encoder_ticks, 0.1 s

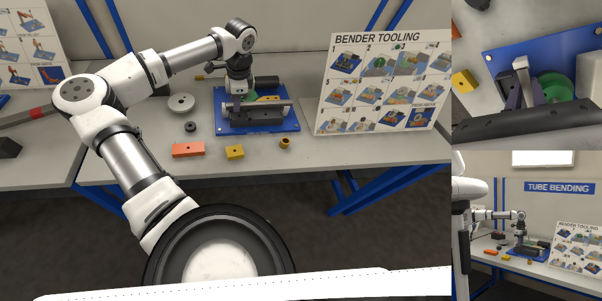R joints -44 98 86 104 81 91 30, 729 -74 60, 0 0 -100, 100 0 0, 20. Torso joints 535. Base. Head -4 56. Camera 241 -5 514, 56 -4 -83, -7 -100 0
1548,3166,3032,3231,2969,3087,2384,20,535,0,0,2048,2003,2686

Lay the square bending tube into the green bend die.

1543,3158,3030,3233,2974,3087,2388,8,534,0,0,2048,2003,2686
